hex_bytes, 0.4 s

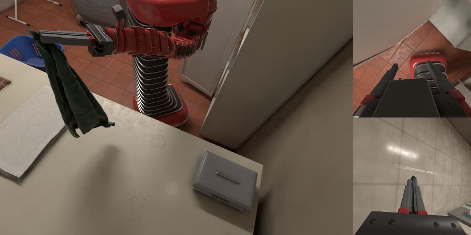R -252 285 364, -74 -37 -55, -60 0 80, 2. L 335 1052 1437, 0 100 0, 38 0 -92, 80. Camera 1750, 10 84 53, 99 -12 0

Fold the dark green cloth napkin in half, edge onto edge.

800800800800800800F5F800800800800800800000
